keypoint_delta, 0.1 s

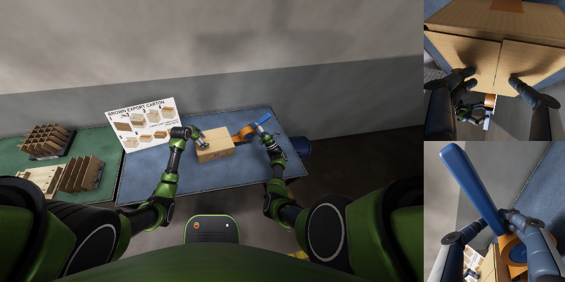R 285 707 574, -33 9 94, 44 89 7, 18, tips 0 -17 145, 12 14 147, -12 23 147. L -47 755 494, 58 81 8, -26 9 96, 55, tips 0 33 144, 12 -40 146, -12 -37 147. Base. Head 0 57. Camera 889, 0 84 54, 100 0 0

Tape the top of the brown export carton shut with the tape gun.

R493497500510513502494487499t500520491i500486494m500471488 L499506500498501505501499491t500506501i500501501m500498500 B500500500 E501500
